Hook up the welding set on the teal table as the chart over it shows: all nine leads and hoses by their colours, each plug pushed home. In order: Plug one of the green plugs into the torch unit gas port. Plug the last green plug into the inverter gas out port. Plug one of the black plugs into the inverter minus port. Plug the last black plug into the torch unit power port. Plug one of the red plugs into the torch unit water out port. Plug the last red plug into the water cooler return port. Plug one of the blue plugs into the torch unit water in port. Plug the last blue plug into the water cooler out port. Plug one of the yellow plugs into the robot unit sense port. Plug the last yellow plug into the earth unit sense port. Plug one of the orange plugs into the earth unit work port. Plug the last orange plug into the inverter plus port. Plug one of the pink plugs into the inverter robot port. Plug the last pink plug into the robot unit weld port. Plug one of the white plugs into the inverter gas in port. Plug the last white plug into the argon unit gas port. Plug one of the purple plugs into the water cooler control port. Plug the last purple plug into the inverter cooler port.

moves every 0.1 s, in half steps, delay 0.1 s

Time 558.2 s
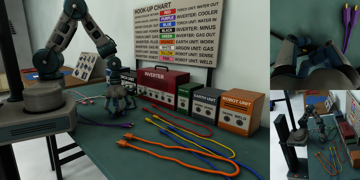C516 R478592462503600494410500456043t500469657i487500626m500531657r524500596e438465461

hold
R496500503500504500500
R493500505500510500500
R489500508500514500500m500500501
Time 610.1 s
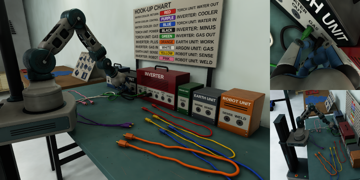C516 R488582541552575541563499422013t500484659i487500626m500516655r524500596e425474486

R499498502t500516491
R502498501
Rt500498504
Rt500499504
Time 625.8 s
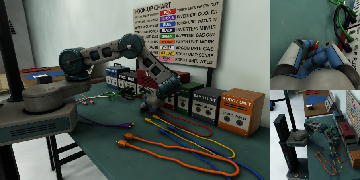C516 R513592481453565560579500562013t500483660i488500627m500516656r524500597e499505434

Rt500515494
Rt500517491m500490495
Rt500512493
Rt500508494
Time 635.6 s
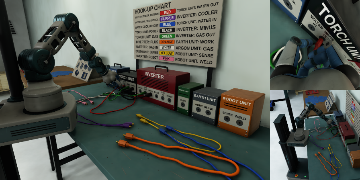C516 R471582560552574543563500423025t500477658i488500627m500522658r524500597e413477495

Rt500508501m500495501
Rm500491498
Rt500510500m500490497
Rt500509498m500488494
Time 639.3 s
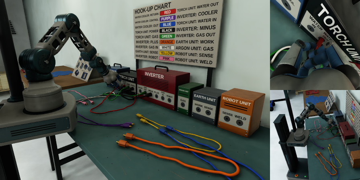C516 R472582560552574543563500423004t500491656i488500628m500514656r524500597e414477496

Rm500505500
Rt500493498m500505499
Rt500493501m500506500
Rt500495502m500503501
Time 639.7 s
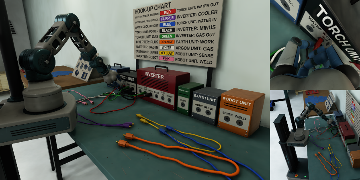C516 R473582560552574543563500422021t500481654i488500628m500521655r524500597e414477496

Rt500498503m500501502
Rt500499502
Rm500499501
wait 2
R491482488
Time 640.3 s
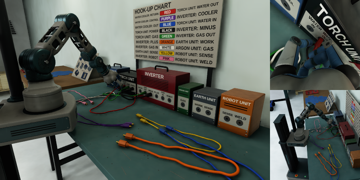C516 R472582560552574543563500422025t500478657i488500628m500522657r524500597e414477496

R483462472499502502500
R481448453494506506500
R484446438491512511500
R495452422490516515500
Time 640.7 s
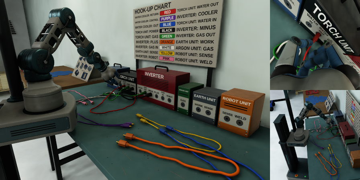C516 R469573551551577538560501420025t500478657i488500627m500522657r524500597e409469487

R502460410489518517500
R513470402489518517500
R520478399489518517500
R522488398489518517500
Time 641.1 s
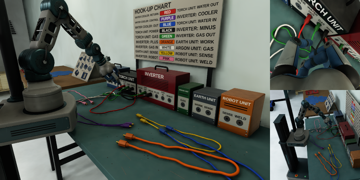C516 R470567535546584528551501414025t500478657i488500627m500522657r524500597e407462477

R525494397490520515500
R527502398491520516500
R531506398492520514500
R532512406494518515500
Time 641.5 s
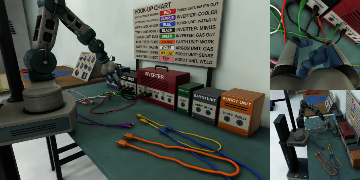C516 R475566513540590517539500408025t500478657i488500627m500522657r524500597e409458468

R530516414495516513500
R526522425497514510500
R521526438496512507500
R516528454497508505500
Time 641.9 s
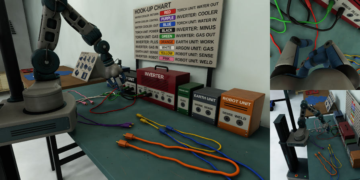C516 R481570495534594510528500404025t500478657i488500627m500522657r524500597e415457464

R512528470498506503500
R506520485
hold
hold
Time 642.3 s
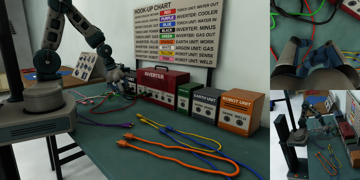C516 R483575491533594509525500403025t500478657i488500627m500522657r524500597e419458465

hold
R516510504
R532520509
R540534511
R535540510501500498500
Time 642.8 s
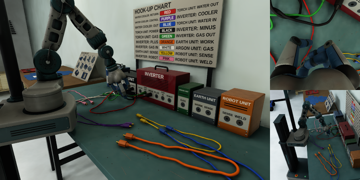C516 R485577491533594508525500403025t500478657i488500627m500522657r524500597e423459467

R526542507
R518542505
R514536503e529524514
R511532501
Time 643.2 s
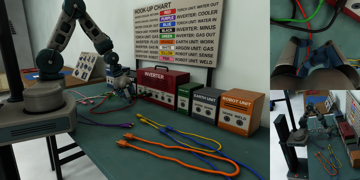C516 R491585493533594508525500403025t500478657i488500627m500522657r524500597e433464471

R503524502
R502518501
R500510500
hold
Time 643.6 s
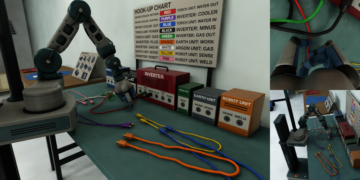C516 R493591494533594509525500403025t500478657i488500627m500522657r524500597e437467473

hold
R501502498500502500500
R500504496499502502500
R495504484
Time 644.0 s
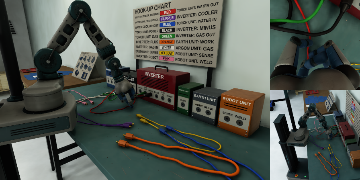C516 R493591494533594509525500403025t500478657i488500627m500522657r524500597e438468473

R491504470
R488504459
R488504456
R488504456
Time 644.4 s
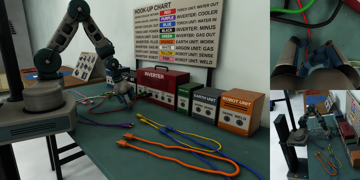C516 R491591487533594509525501403026t500477658i488500627m500522657r524500597e438466470

R488504456
R489504457
R489504457
R489504457e495498481
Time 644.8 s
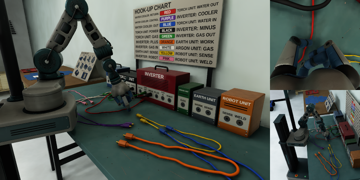C516 R489591479533594509525501403026t500477658i488500627m500522657r524500597e438465465

R490504456e491502475
R491502454e489504474
R491504454e491504475
R493504455e493502476
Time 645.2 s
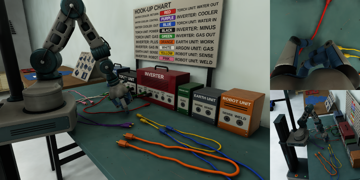C516 R487591471533594509525501403026t500477658i488500627m500522657r524500597e435465460

R492502457e495500476
R493504455e493500476
R493504455e491502475
R493502455
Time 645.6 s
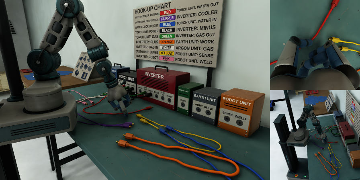C516 R486591463533594509525501403026t500477658i488500627m500522657r524500597e434465456

R494504458
R497504473
R498502487
hold
